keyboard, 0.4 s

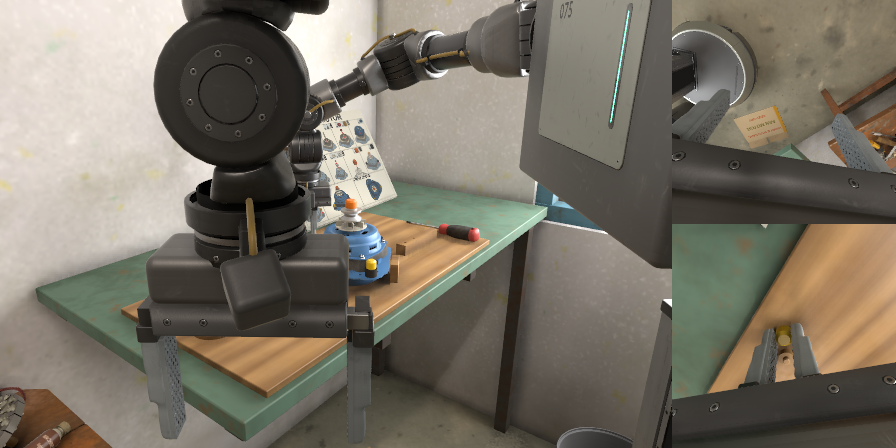R -71 401 1113, 0 100 0, 99 0 13, 17. L -50 225 273, 0 100 0, -100 0 4, 110. Base. Camera 430, 0 32 95, 100 1 0

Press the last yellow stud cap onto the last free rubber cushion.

R> d15 r31 s13 x17
